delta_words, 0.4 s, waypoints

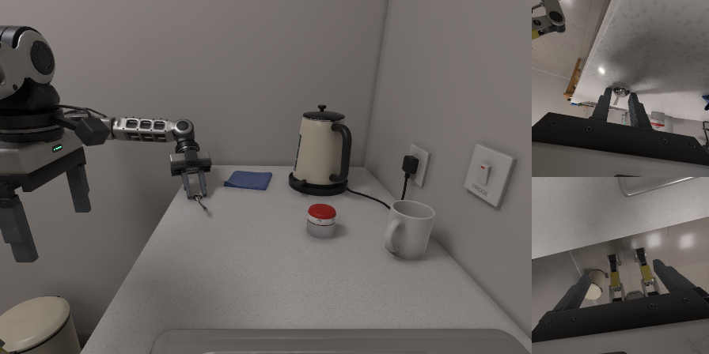R -274 214 352, 0 100 0, 2 0 -100, 110. L -182 349 754, 30 65 -70, 92 0 39, 30. Camera 1275, 1 37 93, 100 -2 0

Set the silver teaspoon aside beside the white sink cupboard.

L right 0 tipaway 0 close 13
